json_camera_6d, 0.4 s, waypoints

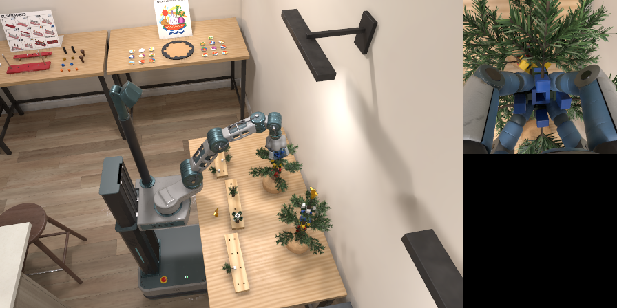R 246 2 1773, 17 59 79, 82 36 -45, 25, tips 0 -22 157, 22 0 157, 0 23 157, -22 0 157. Base. Camera 1665, -1 -63 -77
{"arm": {"position": [0.246, 0.002, 1.773], "rotation": [0.550, -0.721, 0.422, 0.818, 0.363, -0.446], "gripper": 0.025, "thumb": [0.000, -0.022, 0.157], "index": [0.022, 0.000, 0.157], "middle": [0.000, 0.023, 0.157], "ring": [-0.022, 0.000, 0.157]}, "base": [0.000, 0.000, 0.000]}

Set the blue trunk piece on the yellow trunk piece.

{"arm": {"position": [0.246, 0.006, 1.776], "rotation": [0.551, -0.720, 0.422, 0.818, 0.363, -0.446], "gripper": 0.010, "thumb": [0.000, -0.014, 0.154], "index": [0.010, -0.003, 0.152], "middle": [0.002, 0.013, 0.153], "ring": [-0.012, -0.003, 0.152]}, "base": [0.000, 0.000, 0.000]}
